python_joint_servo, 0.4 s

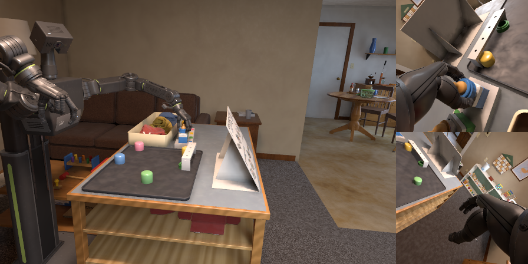R joints 30 127 -25 102 138 -59 -26, 383 -473 333, 0 0 -100, 96 29 0, 56, tips 13 5 105, 20 74 105, 5 74 105, -9 34 55, -18 33 50. L joints 104 59 -115 84 100 -42 -4, 604 323 106, -2 1 -100, -90 43 2, 41, tips 12 -12 105, 21 -65 105, 5 -66 105, -9 -35 48, -18 -35 43. Torso joints 670. Base. Camera 840 -1154 521, -10 96 -27, 99 11 4
right.servo_j([0.527, 2.208, -0.428, 1.772, 2.400, -1.038, -0.446])
right.gripper.move(0.056)
right.move_thumb(0.013, 0.005, 0.105)
right.move_index(0.020, 0.074, 0.105)
right.move_middle(0.005, 0.074, 0.105)
right.move_ring(-0.009, 0.034, 0.055)
right.move_little(-0.018, 0.033, 0.050)
left.servo_j([1.810, 1.024, -2.011, 1.470, 1.753, -0.727, -0.064])
left.gripper.move(0.041)
left.move_thumb(0.012, -0.012, 0.105)
left.move_index(0.021, -0.065, 0.105)
left.move_middle(0.005, -0.066, 0.105)
left.move_ring(-0.009, -0.035, 0.048)
left.move_little(-0.018, -0.035, 0.043)
torso.move(0.670)
base.move(0.000, 0.000, 0.000)

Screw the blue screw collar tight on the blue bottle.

right.servo_j([0.525, 2.210, -0.423, 1.768, 2.402, -1.043, -0.445])
right.move_index(0.020, 0.073, 0.105)
right.move_little(-0.017, 0.033, 0.050)
left.servo_j([1.595, 0.829, -1.735, 0.931, 2.300, -1.275, -1.353])
left.gripper.move(0.026)
left.move_thumb(0.014, -0.030, 0.102)
left.move_index(0.020, -0.056, 0.104)
left.move_middle(0.005, -0.057, 0.103)
left.move_ring(-0.009, -0.036, 0.047)
torso.move(0.668)
